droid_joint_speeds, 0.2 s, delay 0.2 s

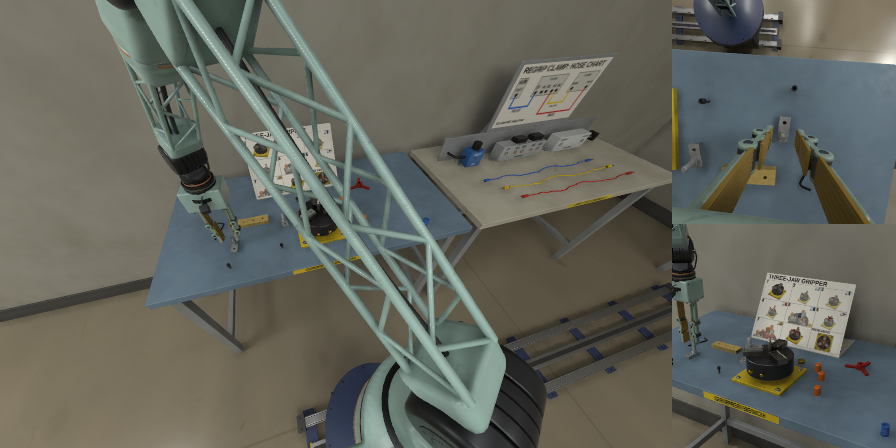R joints -34 44 101 0 35 38, 683 446 83, 0 0 -100, 6 100 0, 44. Torso joints 167. Camera 56 190 745, 65 -17 -74, -26 -97 0

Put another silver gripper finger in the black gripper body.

[0.00, 0.02, 0.00, 0.00, -0.02, 0.00, 0.75, 0.000]
